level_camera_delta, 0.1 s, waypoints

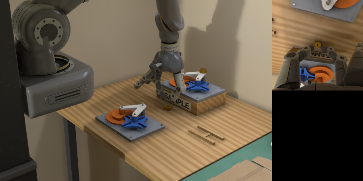R 112 616 1346, 0 100 1, -74 0 68, 20, tips 0 -23 176, 30 124 157, 0 21 178, -30 124 157. Base. Camera 674, 0 41 91, 100 1 0

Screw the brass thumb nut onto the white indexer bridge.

R502490501500505500501t500499500i500500500m500500500r500500500 B500500500
